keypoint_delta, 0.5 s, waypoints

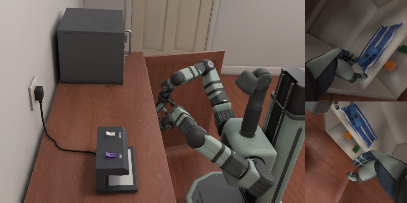R 132 962 1457, 46 88 11, -89 46 -2, 30, tips 13 18 105, 17 61 106, 4 61 105, -11 61 102. L 13 998 1279, -18 98 5, 98 18 -8, 46, tips 13 -10 104, 18 -69 105, 3 -69 105, -11 -69 102. Camera 1512, 4 51 86, 100 -8 0

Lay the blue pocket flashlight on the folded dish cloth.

Rt500500500i500501499m500500500 L583481470513497508522506518t500500500i501499500m500500500r500500500
